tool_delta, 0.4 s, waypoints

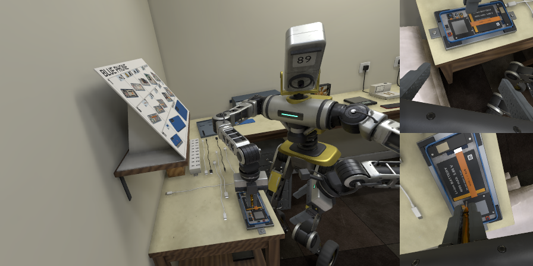R 101 552 544, 0 100 0, 100 0 -8, 9. L 238 544 492, -54 79 29, 47 0 88, 107. Base. Camera 612, -7 41 91, 99 17 0

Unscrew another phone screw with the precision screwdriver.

R500500500500500495491 L500500500 B500500500
